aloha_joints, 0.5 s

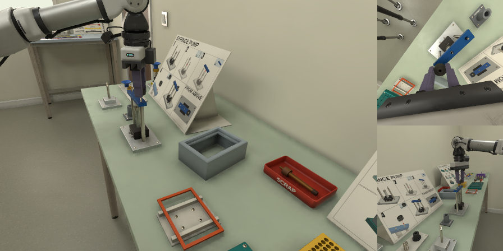R joints -98 111 72 95 67 104 -158, 573 345 177, 1 0 -100, 43 90 0, 27. Torso joints 576. Base. Camera 483 -264 397, 32 82 -48, 94 -34 3
[-1.717, 1.941, 1.259, 1.665, 1.163, 1.818, -2.754, 0.24, 0.576, 0.000, 0.000, 0.000]

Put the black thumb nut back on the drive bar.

[-1.723, 1.924, 1.276, 1.690, 1.177, 1.796, -2.761, 0.00, 0.576, 0.000, 0.000, 0.000]
